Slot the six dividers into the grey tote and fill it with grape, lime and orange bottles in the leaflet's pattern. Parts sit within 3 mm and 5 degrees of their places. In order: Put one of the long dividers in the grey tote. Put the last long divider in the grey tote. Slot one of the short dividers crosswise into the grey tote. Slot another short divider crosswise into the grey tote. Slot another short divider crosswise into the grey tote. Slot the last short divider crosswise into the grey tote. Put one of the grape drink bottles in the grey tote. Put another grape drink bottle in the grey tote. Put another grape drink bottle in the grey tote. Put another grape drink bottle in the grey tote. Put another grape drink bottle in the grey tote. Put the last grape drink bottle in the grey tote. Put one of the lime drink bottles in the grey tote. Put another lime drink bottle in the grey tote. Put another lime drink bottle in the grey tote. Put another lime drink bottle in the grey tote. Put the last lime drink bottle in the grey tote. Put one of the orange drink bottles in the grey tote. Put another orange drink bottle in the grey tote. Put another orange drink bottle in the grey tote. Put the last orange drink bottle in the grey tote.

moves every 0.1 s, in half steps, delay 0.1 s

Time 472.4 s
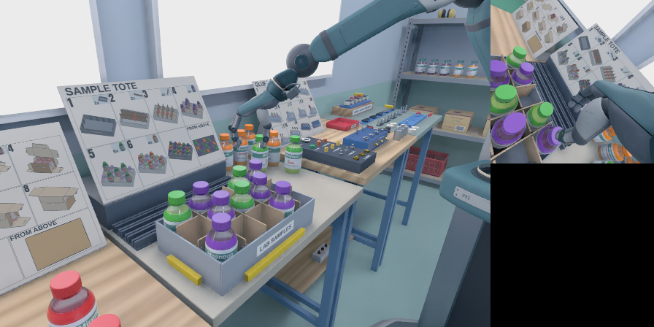C522 R505562439499600500403499525051t515514624i521579626m504580625e611470416

R516500596500518500500
R518500595500516500500
R519500595502516499500
R517500593500516500500
R517500593500516500500
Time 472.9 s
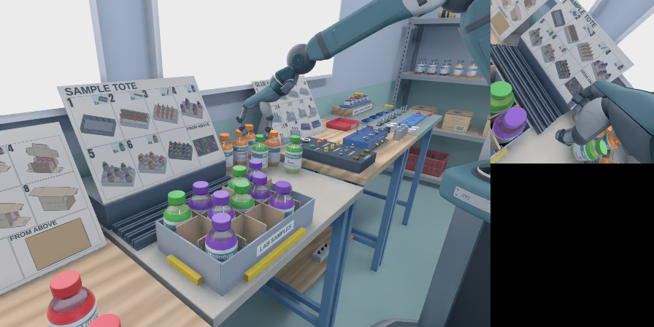C522 R509562464499600500408500540051t515514624i521579626m504580625e611472424

R518500595500516500500
R518500595500516500500
R519500593500514500500
R519500593502514499500
R517502593503514501500
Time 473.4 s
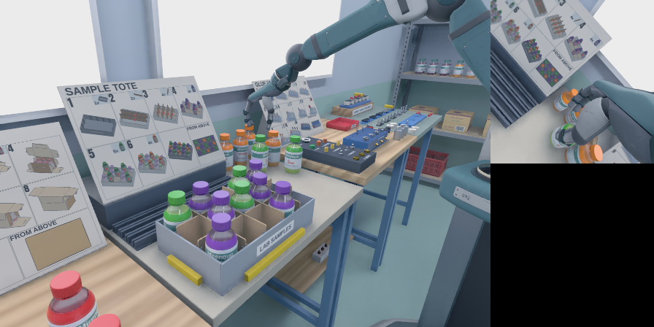C522 R513562489500600500415500553051t515514624i521579626m504580625e609476433

R516508585500514500500
R515516573500512500500
R508526546
R504532520
R502526506
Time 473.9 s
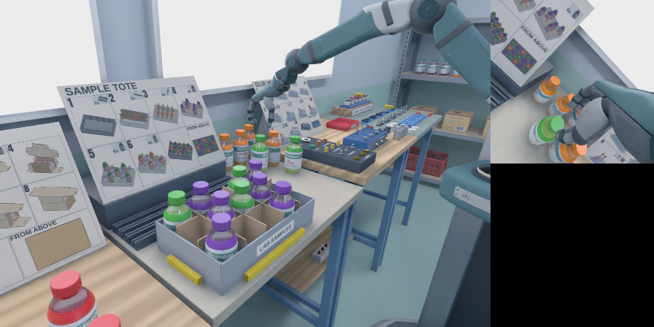C522 R515566507500600500421500561051t515514624i521579626m504580625e607482442

R503516501
hold
hold
hold
R500504500
R500508500
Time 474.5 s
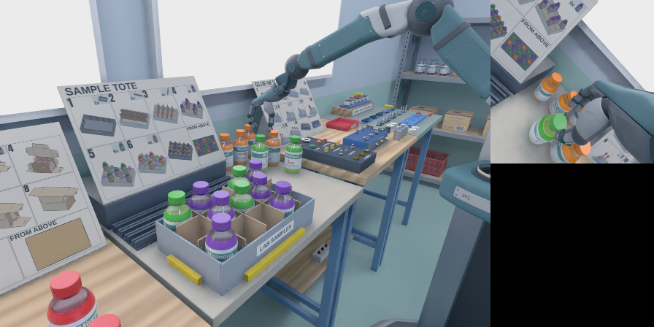C522 R516569507500600500421500561051t515514624i521579626m504580625e606483443

R501516497
R501522497
R501524497
R500524500
R500522500
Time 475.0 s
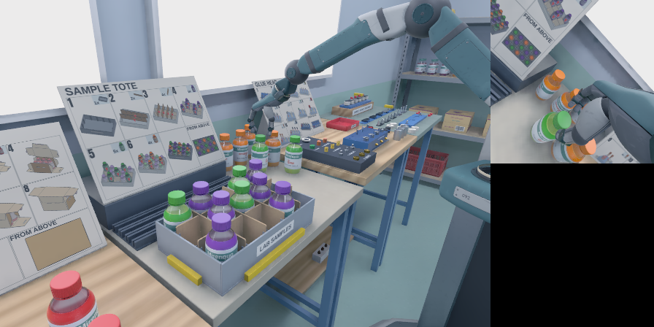C522 R516574507500600500421500561051t515514624i521579626m504580625e605484443

R500518500
R500514500
R499510498
hold
hold
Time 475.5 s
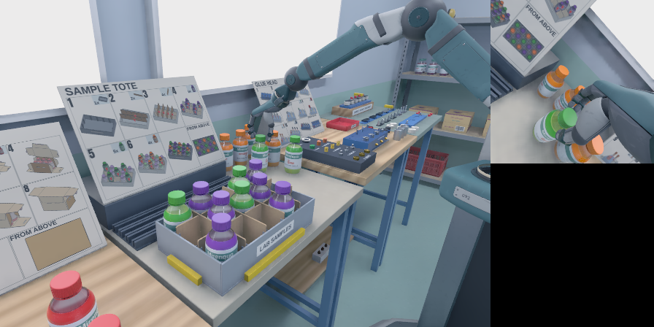C522 R516578507500600500421500561051t515514624i521579626m504580625e604486444

hold
Rt500505500i500494500m500495500
hold
Rt500505500i500494500m500495500
Rt500504500i500493500m500495500
Rt500504500i500493500m500495500
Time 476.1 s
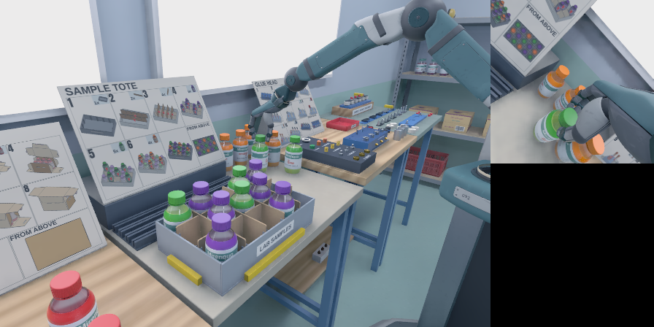C522 R516579506500600500421500561039t516519624i521573626m504574625e604486444

Rt500504500i500498499m500495500
R503500501t500504500m500495500
Rt499505500m500495500
Rt500503499i500497499m500499499
Rt500511497i499492498m500497498
Rt501518495i499488497m500494497
Rt501520494i499487497m500492497
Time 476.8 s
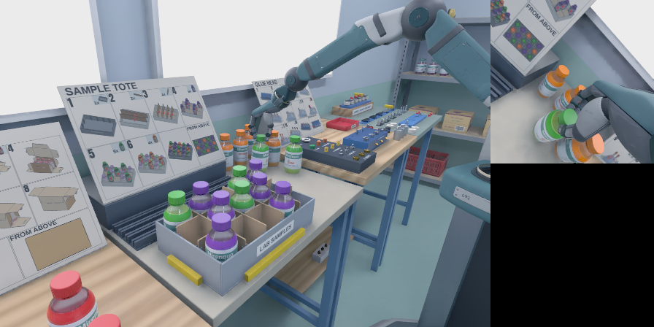C522 R516579507500600500421500561029t515524624i521569625m504568625e604486444

Rt501513497i500491498m501495498
R500498500
R500496500
R500490500
R500480500
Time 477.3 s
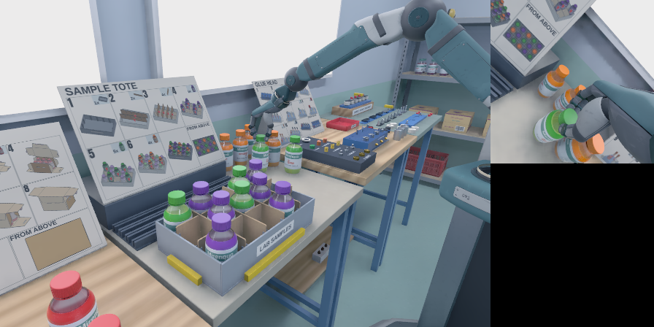C522 R516579507500600500421500561029t515525624i522568625m504568625e604486444

R500466500
R500448500t501514497i499491498
R500436500t501516496i499489497m500493498
R500434500t502518495i499488497
R502436499t502519495
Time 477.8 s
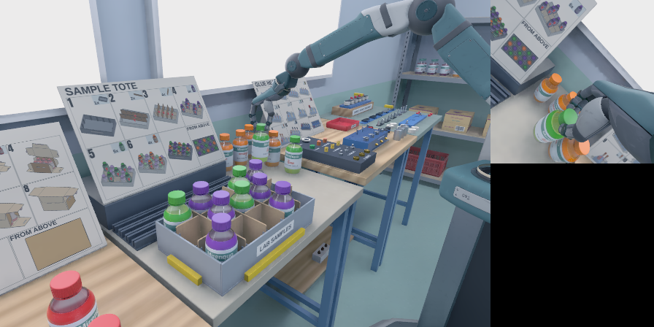C522 R516567507500600500421500561028t515525624i522568625m504568625e606482442

R502436499i499488497m500493498
R501434497
R500434494
R499436484500498500500
R497438470500496500500
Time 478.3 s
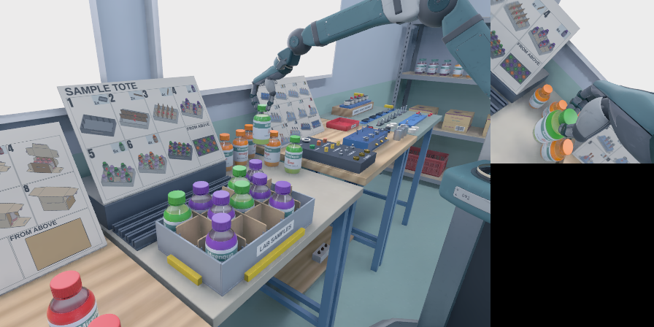C522 R516548505500600500420500560028t516525624i521568625m504568625e611477438

R494446454500492500500
R493462439500490500500
R493476431500490500500
R490486423500488500500
R489494420500488500500
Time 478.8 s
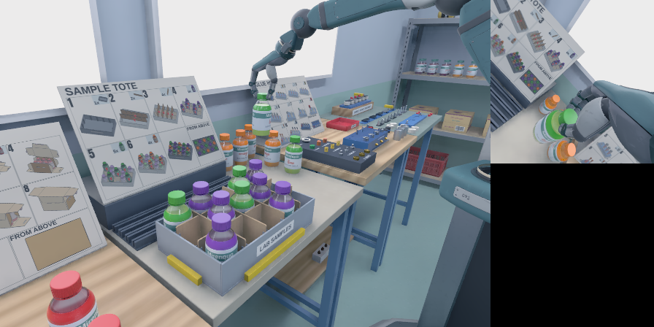C522 R515539491499600500416499554028t516525624i521568625m504568625e614472432

R489498418499488498500
R490498415499486498500
R489496418500486500500
R489496418500486500500
R489496418500486500500
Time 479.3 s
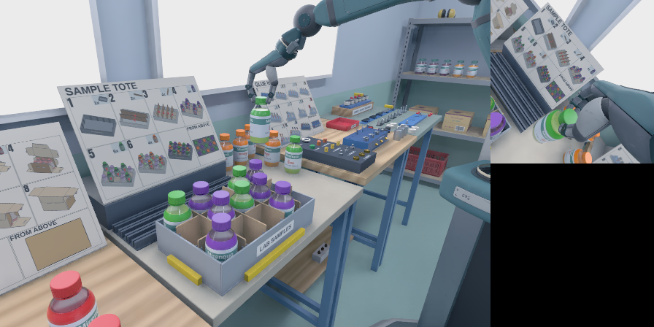C522 R512539467500600500409499541028t516525624i521568625m504568625e619467422

R488498416498486501500
R489498418498486501500
R489498418500486500500
R489496418500484500500
R488496416499484498500
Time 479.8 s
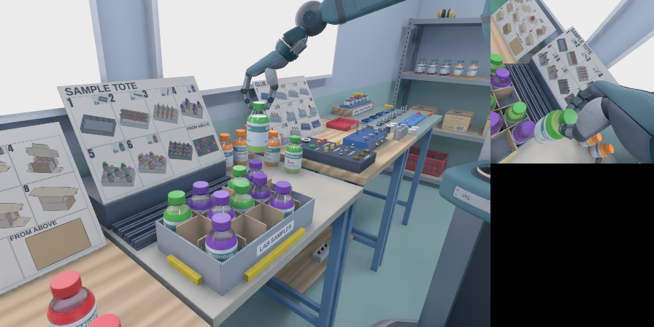C522 R510539447499600500405499530028t516525624i521568625m504568625e621466417

R488498416499484498500
R488498416500484500500
R490498415498486501500
R490498415498486501500
R490498415500484500500
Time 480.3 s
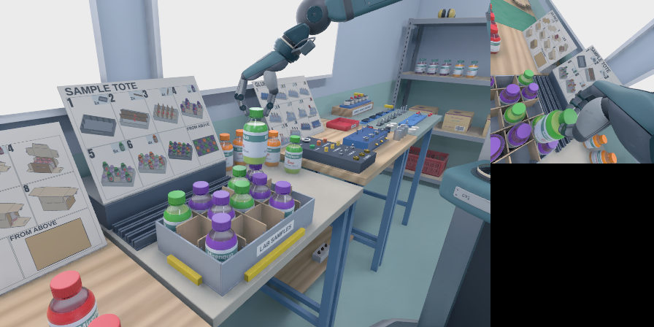C522 R508539425500600500401500516028t516525624i521568625m504568625e622465412

R491498417500484500500
R491498417500484500500
R490498415500484500500
R491498417498484501500
R492498416498486501500
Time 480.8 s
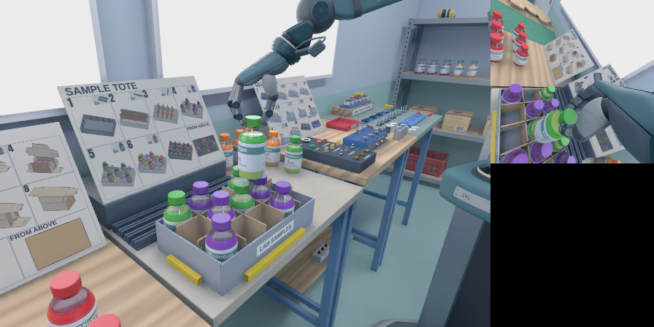C522 R505539404500600500400500500028t516525624i521568625m504568625e620465407

R492498416498486501500
R490502421500486500500
R490512430500486500500
R494524447500490500500
R498534467
